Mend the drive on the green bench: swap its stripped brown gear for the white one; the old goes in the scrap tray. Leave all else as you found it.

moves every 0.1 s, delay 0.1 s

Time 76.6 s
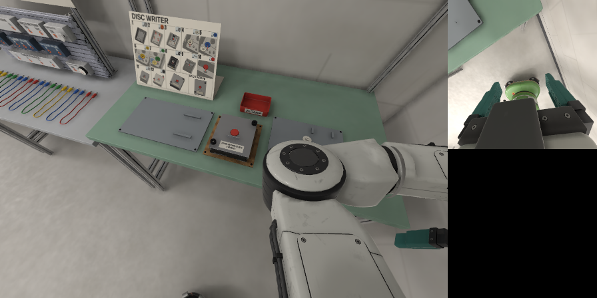C559 R603600245499600500581501441094e526556271 E536559

hold
B501501501
B505503504
B510505507
B514508511
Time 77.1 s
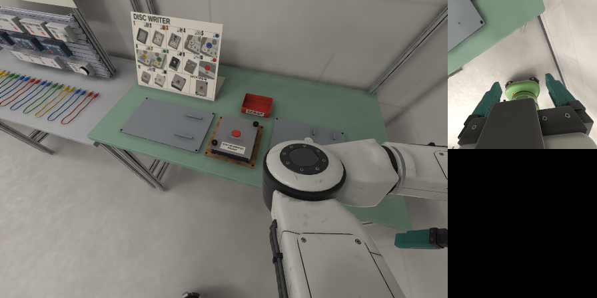C559 R603600246499600500581501441094e526556271 E536559

B518510514
B523513517
B527515521
B530517524
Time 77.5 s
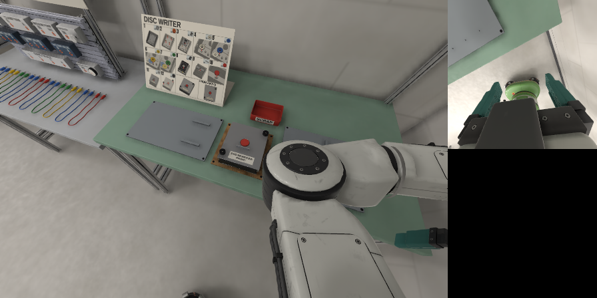C559 R601600243499600500582501442094e524555265 E536559

B533519526
B535520527
R500500500 B537521528
B538521529
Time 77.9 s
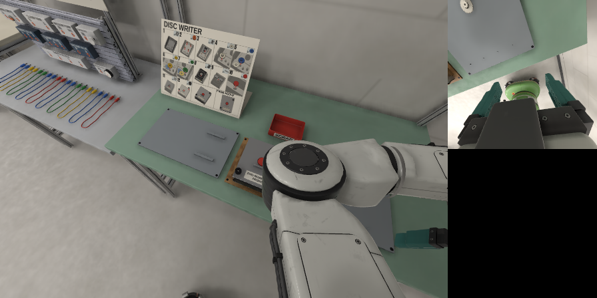C559 R603599248499600500582501442094e527555269 E536559

B538521529
B537522529
B536521529
B535520527
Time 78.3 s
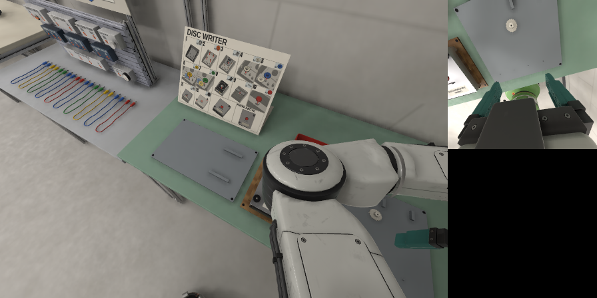C559 R604603249499600500582501443094e527559270 E536559

B533519525
B530517524
B527515521
B523513517
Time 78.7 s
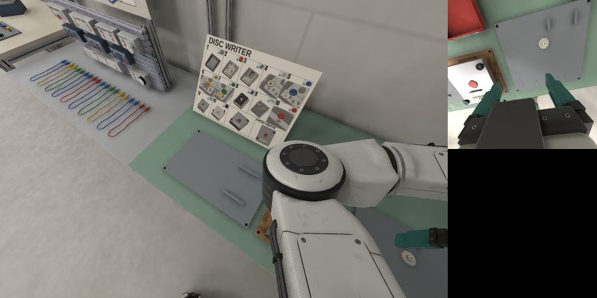C559 R605603243499600500581501441094e529559267 E536559

B519511515
B515508512
B510505507
B504502503
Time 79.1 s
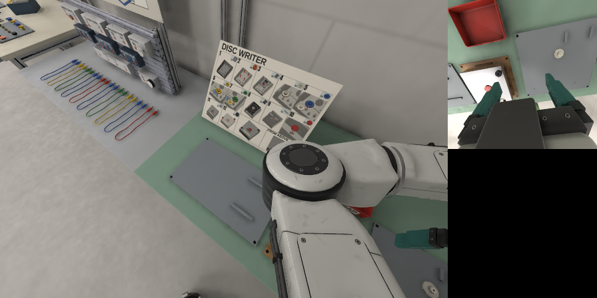C559 R604600244499600500581501441094e527556268 E536559

hold
hold
hold
hold
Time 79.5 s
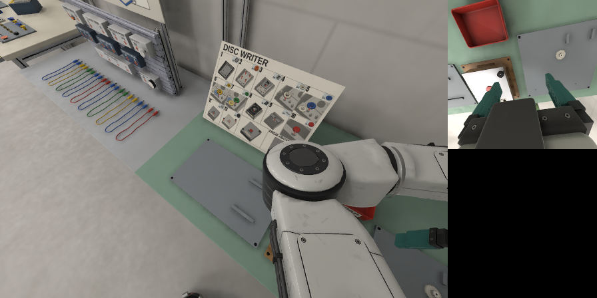C559 R604600243499600500581501441094e527556268 E536559

R497502501500500500460e496497501
R493505504500500500460e491494502
R488509507500500500460e485491503
R485511508e480496501
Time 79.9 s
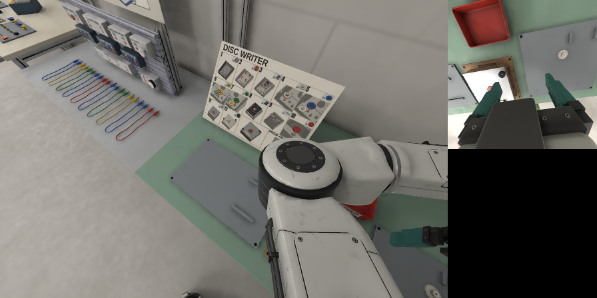C559 R603601244499600500581501441089e525555269 E536559

R481514511500500500460e476503498
R479516513500501500500e473507496
R479516513e474507496
R481514511e477506495
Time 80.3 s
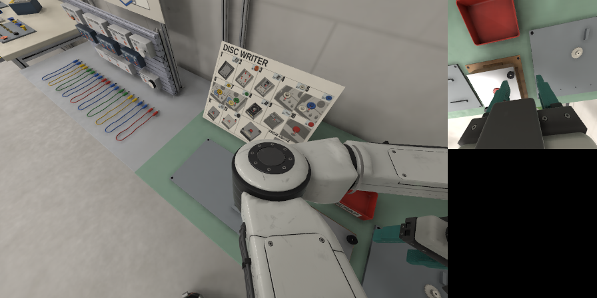C559 R595608249499600500580501440053e516555268 E536559

R484512509e481505495
R487510507e484503496
R490508506
R493505504
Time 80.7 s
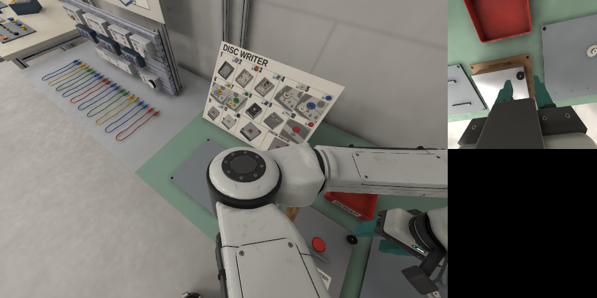C559 R588613252499600500580501440044e507557267 E536559

R497502502
R499500501
hold
hold
hold
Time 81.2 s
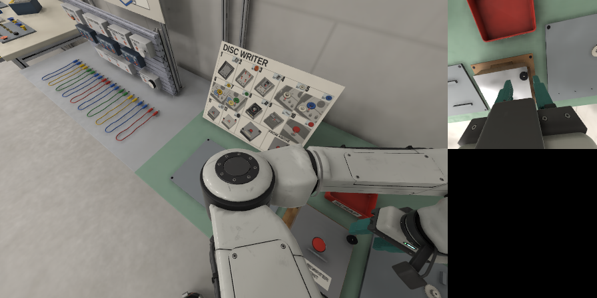C559 R587614253499600500580501440044e505557266 E536559

hold
E498500
E485501
E459503
E426506
E395508
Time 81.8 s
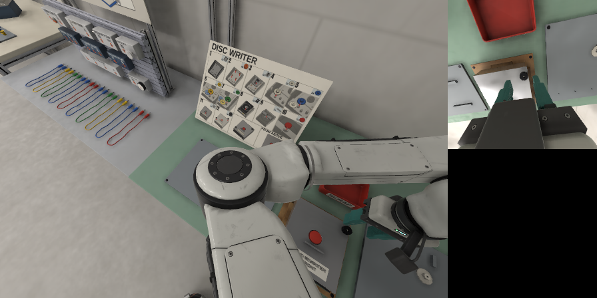C559 R586614258499600500584501445044e503557266 E530559

E370510
E355511
E352511
E360511
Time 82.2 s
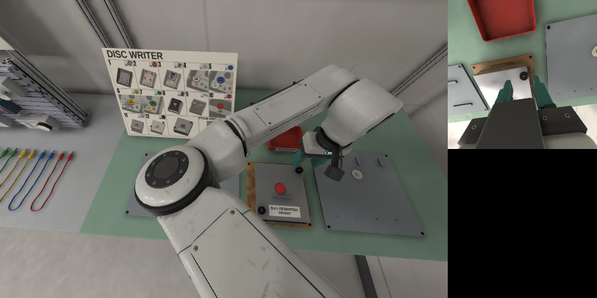C561 R561614299499600500600501493044e485557266 E499562

E378509
E406507
E441504
hold
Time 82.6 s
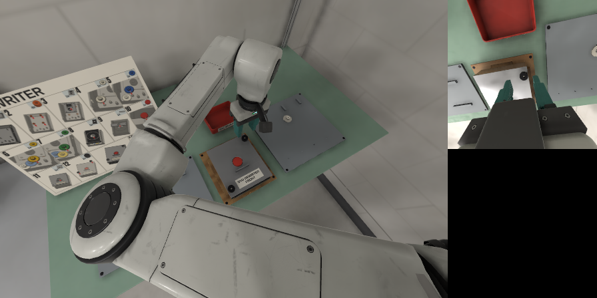C564 R516608322499600500589501546044e468552254 E469564

hold
hold
hold
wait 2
R500500499500502500496
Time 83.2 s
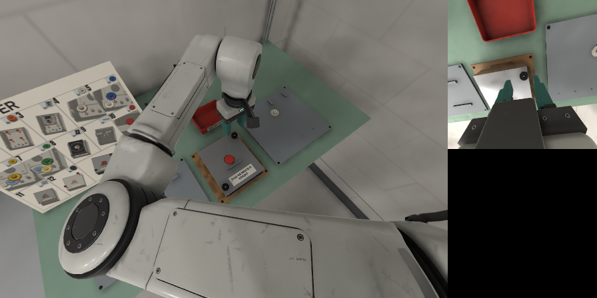C564 R506608324499600499583501555044e467552251 E466564

R500500499500504500500
R500501500500507500500
R500501500500509500506
R501501500500512500500
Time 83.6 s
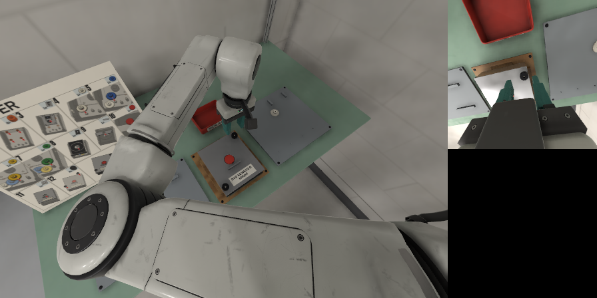C564 R506608324499600499587501549040e466551251 E466564

R501502500500514500500
R501503500500516500500
R501503500500518500500
R501503499500519500500
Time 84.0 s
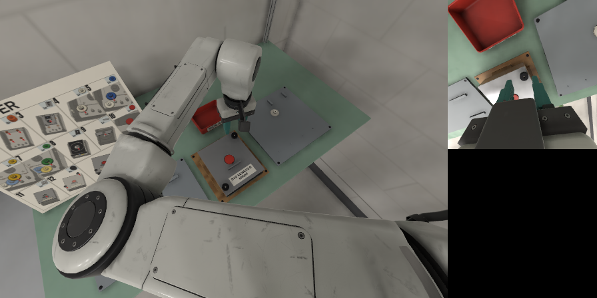C564 R507609324499600500596501529040e466550251 E466564

R501503499500519500500
R500503499500518500500e498493501
R500503499500519500500
R500503500500519500500
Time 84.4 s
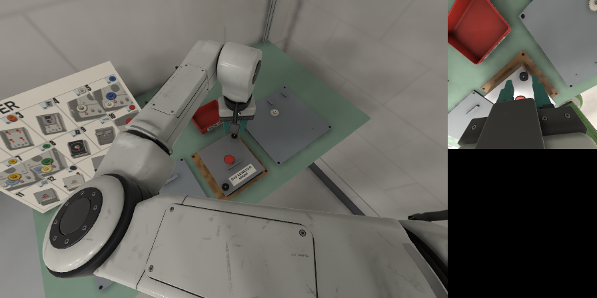C564 R507611323499600500600501503040e466549252 E466564

R501503500500519500500
R501503500500518500500
R501503499500518500500
R501503499500519500500
